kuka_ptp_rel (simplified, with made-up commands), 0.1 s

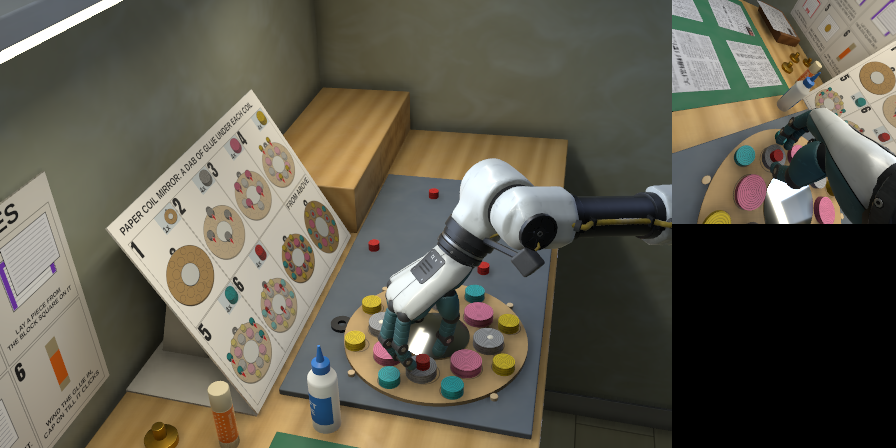R joints -9 22 112 24 -65 -4, 400 -297 54, 0 0 -100, 98 21 0, 26, tips 15 26 124, 24 68 126, 6 67 125, -10 40 63, -21 39 58. Torso joints 435. Base. Camera 553 383 684, -7 -85 -53, -99 12 -7

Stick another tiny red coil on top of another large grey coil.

PTP_REL {A1 -0.34, A2 2.59, A3 -0.50, A4 0.72, A5 1.22, A6 2.81}
GRIP(26.0)
SET_ring({ring_x 0.0, ring_y 0.0, ring_z 0.9})
SET_little({little_x -0.4, little_y -0.3, little_z 1.3})
